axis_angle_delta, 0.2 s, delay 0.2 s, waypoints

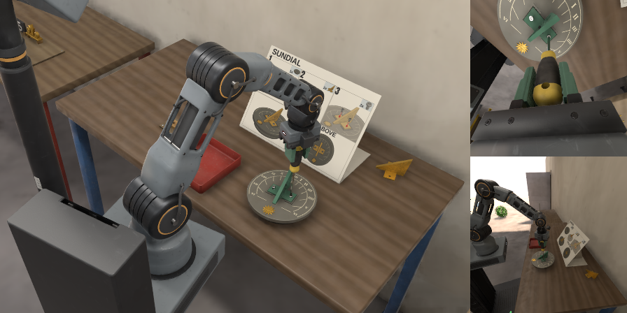R 480 -158 1055, 0 0 -100, 79 -61 0, 31. Base. Camera -531 -476 1982, 66 33 -67, 47 -88 3

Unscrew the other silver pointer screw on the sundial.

position: -0.3 0.0 -0.2; rotation: -0.01 0.00 1.00 54.6; gripper: 0.1
base: 0.0 0.0 0.0
